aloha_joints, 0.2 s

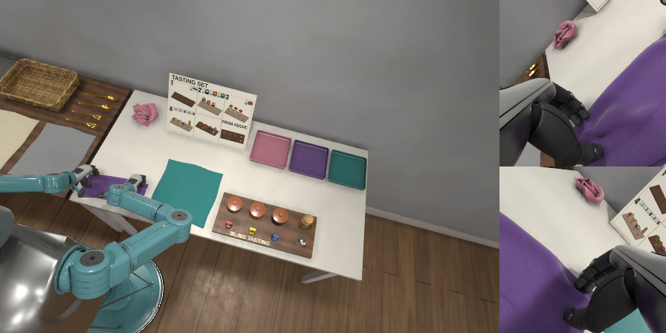R joints 54 33 -87 110 13 -79 87, 441 -105 835, 1 0 -100, 100 -5 1, 33, tips 15 23 124, 21 70 125, 4 74 125. L joints 49 35 -81 111 11 -76 78, 436 109 836, 1 0 -100, -100 5 -1, 39, tips 15 -20 125, 21 -75 126, 4 -75 125. Torso joints 355. Base. Camera 36 -581 2051, 46 0 -89, 18 -98 10
[0.850, 0.609, -1.414, 1.944, 0.199, -1.331, 1.360, 0.41, 0.015, -0.020, 0.125, 0.021, -0.075, 0.126, 0.004, -0.075, 0.125, 0.946, 0.570, -1.522, 1.912, 0.229, -1.385, 1.516, 0.34, 0.015, 0.023, 0.124, 0.021, 0.070, 0.125, 0.004, 0.074, 0.125, 0.355, 0.000, 0.000, 0.000]

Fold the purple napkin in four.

[0.846, 0.609, -1.418, 1.939, 0.194, -1.326, 1.362, 0.27, 0.016, -0.031, 0.123, 0.021, -0.067, 0.125, 0.004, -0.071, 0.124, 0.944, 0.569, -1.525, 1.906, 0.226, -1.381, 1.517, 0.27, 0.016, 0.028, 0.124, 0.021, 0.067, 0.125, 0.004, 0.072, 0.125, 0.354, 0.000, 0.000, 0.000]
